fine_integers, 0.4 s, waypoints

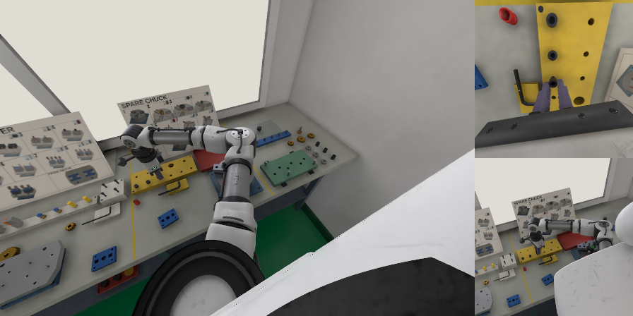R 757 100 898, 0 0 -100, 98 21 0, 15. Base. Head -26 49. Camera 241 -34 1474, 60 -29 -75, -44 -90 0
75660,9996,89797,-19700,-24463,-10,1507,0,0,0,-4504,8485

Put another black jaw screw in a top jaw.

75186,8732,94544,-19167,-24905,-21,42,-6,7,0,-4501,8485
